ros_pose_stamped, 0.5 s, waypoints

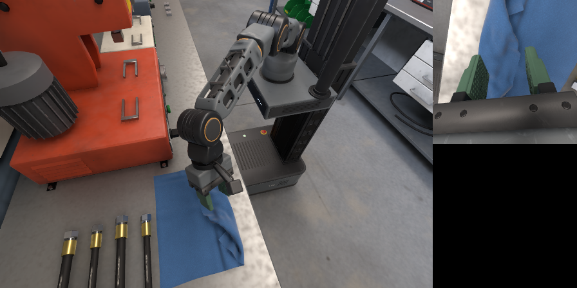R 476 536 96, -7 44 -90, 87 46 16, 50. Camera 525 728 578, -15 -58 -80, -97 24 1
pose: {position: {x: 0.4757, y: 0.5358, z: 0.0964}, orientation: {x: -0.486, y: -0.844, z: -0.177, w: 0.144}}
gripper: {position: 0.0495}

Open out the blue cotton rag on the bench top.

pose: {position: {x: 0.4576, y: 0.5372, z: 0.1082}, orientation: {x: -0.033, y: -0.978, z: -0.192, w: -0.079}}
gripper: {position: 0.0750}
